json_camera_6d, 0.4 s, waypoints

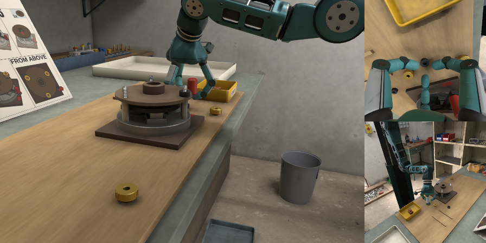R 9 -56 760, -2 94 33, 34 32 -89, 31, tips 0 -23 136, 20 12 136, -20 12 136. Base. Camera 237, 2 -94 -34
{"arm": {"position": [0.009, -0.056, 0.760], "rotation": [0.941, -0.095, 0.324, 0.337, 0.320, -0.885], "gripper": 0.031, "thumb": [0.000, -0.023, 0.136], "index": [0.020, 0.012, 0.136], "middle": [-0.020, 0.012, 0.136]}, "base": [0.000, 0.000, 0.000]}

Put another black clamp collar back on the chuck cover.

{"arm": {"position": [0.007, -0.033, 0.771], "rotation": [0.941, -0.093, 0.325, 0.337, 0.322, -0.885], "gripper": 0.030, "thumb": [0.000, -0.023, 0.135], "index": [0.020, 0.012, 0.136], "middle": [-0.020, 0.012, 0.136]}, "base": [0.000, 0.000, 0.000]}
